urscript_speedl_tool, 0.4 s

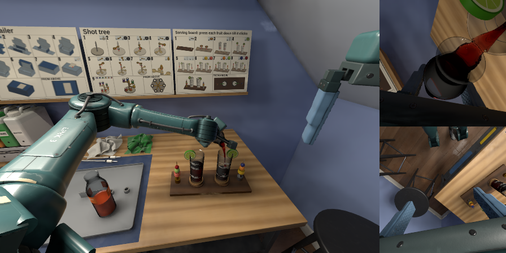R 225 104 143, 0 100 0, -90 0 44, 110. L 109 317 515, 30 54 79, -66 71 -24, 58. Base. Head 26 29. Camera 510, 0 48 88, 100 0 0

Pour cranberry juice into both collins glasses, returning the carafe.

speedl(in_tool([0.000, 0.000, 0.000, 0.00, 0.00, 0.00]), a=5) # right
rq_move(0) # right
speedl(in_tool([-0.002, -0.002, -0.002, 0.03, -0.05, 0.04]), a=5) # left
rq_move(149) # left
set_base([0.000, 0.000, 0.000])
set_head([0.00, 0.00])
